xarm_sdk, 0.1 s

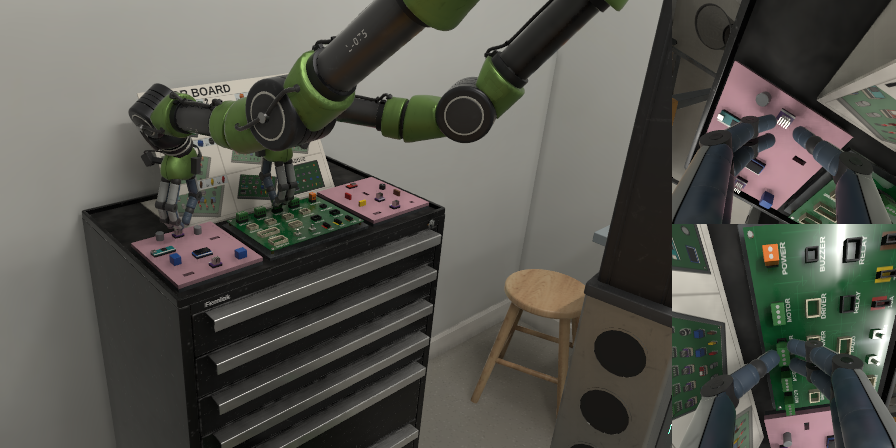R 664 -13 53, -6 1 -100, -99 14 6, 8, tips 0 -13 145, 12 12 146, -12 12 146. L 711 204 53, -5 12 -99, 32 -94 -13, 17, tips 0 18 145, 12 -16 146, -12 -16 146. Base. Camera -286 844 593, 61 -67 -43, -73 -68 3
right.set_servo_cartesian([664.3, -13.2, 53.1, 176.4, 0.1, -98.3])
right.set_gripper_position(56)
right.move_thumb(0.0, -13.2, 144.6)
right.move_index(11.5, 12.1, 146.0)
right.move_middle(-11.5, 12.3, 146.0)
left.set_servo_cartesian([710.6, 203.8, 52.8, -172.6, 0.2, 18.9])
left.set_gripper_position(118)
left.move_thumb(0.0, 18.2, 145.1)
left.move_index(11.5, -16.4, 146.4)
left.move_middle(-11.5, -16.3, 146.3)
base.move(0.0, 0.0, 0.0)

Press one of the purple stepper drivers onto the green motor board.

right.set_servo_cartesian([664.7, -12.8, 48.1, 176.0, 0.5, -98.8])
right.set_gripper_position(0)
right.move_thumb(0.0, -4.3, 141.2)
right.move_index(11.5, 4.5, 143.2)
right.move_middle(-11.5, 4.9, 143.3)
left.set_servo_cartesian([710.3, 204.6, 40.3, -172.6, 0.2, 18.9])
left.set_gripper_position(123)
left.move_thumb(0.0, 18.3, 145.1)
left.move_index(11.5, -16.6, 146.0)
left.move_middle(-11.5, -16.7, 146.4)
base.move(0.2, 0.0, 0.0)
